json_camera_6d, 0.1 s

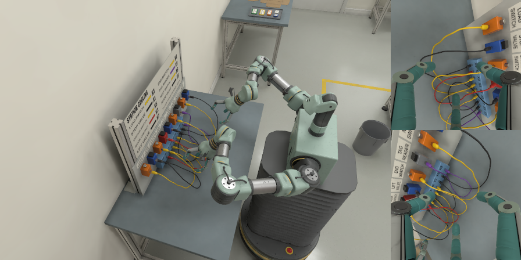R 139 -92 1497, -55 40 73, 77 57 27, 90, tips 0 -53 146, 46 27 147, -45 26 147. L -7 153 1339, -61 54 57, -79 -39 -48, 89, tips 0 53 147, 45 -26 147, -46 -26 147. Base. Camera 1299, -3 -66 -75
{"right": {"position": [0.139, -0.092, 1.497], "rotation": [0.314, -0.716, 0.624, 0.773, 0.574, 0.270], "gripper": 0.090, "thumb": [0.000, -0.053, 0.146], "index": [0.046, 0.027, 0.147], "middle": [-0.045, 0.026, 0.147]}, "left": {"position": [-0.007, 0.153, 1.339], "rotation": [0.032, 0.745, -0.666, -0.788, -0.391, -0.475], "gripper": 0.089, "thumb": [0.000, 0.053, 0.147], "index": [0.045, -0.026, 0.147], "middle": [-0.046, -0.026, 0.147]}, "base": [0.000, 0.000, 0.000]}

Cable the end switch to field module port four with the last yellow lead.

{"done": true}
